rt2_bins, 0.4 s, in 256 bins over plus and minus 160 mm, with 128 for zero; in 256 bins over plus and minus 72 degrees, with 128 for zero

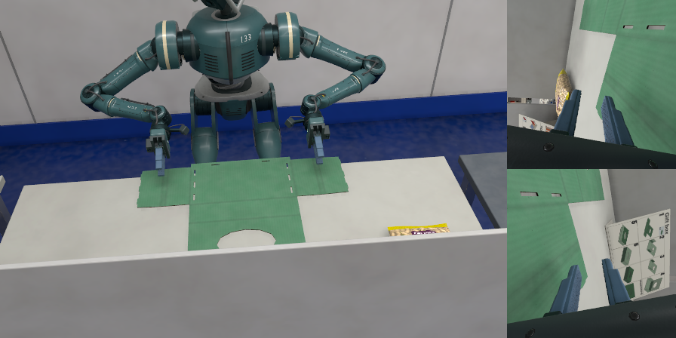R 494 -247 63, 95 0 -30, 30 0 95, 29. L 498 263 64, 95 0 -30, -30 0 -95, 28. Base. Camera 1738 3 1123, -75 3 -66, 7 100 -4

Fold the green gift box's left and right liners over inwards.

0 99 119 123 128 115 128 188 99 136 123 128 115 128 189 128 128 128
